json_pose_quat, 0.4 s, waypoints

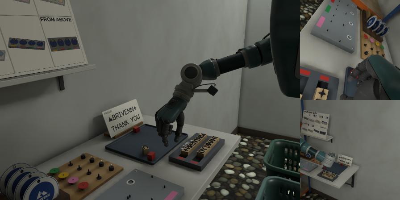R 391 -258 59, 1 0 -100, 35 94 0, 16, tips 15 25 124, 15 68 126, 7 43 74, -10 40 66, -22 39 60. Base. Camera 87 390 412, 49 -83 -29, -87 -50 -3
{"arm": {"position": [0.391, -0.258, 0.059], "rotation": [0.005, 0.179, 0.984, 0.001], "gripper": 0.016, "thumb": [0.015, 0.025, 0.124], "index": [0.015, 0.068, 0.126], "middle": [0.007, 0.043, 0.074], "ring": [-0.010, 0.040, 0.066], "little": [-0.022, 0.039, 0.060]}, "base": [0.000, 0.000, 0.000]}

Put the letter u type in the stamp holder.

{"arm": {"position": [0.426, -0.247, 0.059], "rotation": [0.003, -0.059, 0.998, 0.000], "gripper": 0.017, "index": [0.015, 0.069, 0.126], "middle": [0.007, 0.044, 0.074], "little": [-0.021, 0.039, 0.060]}}
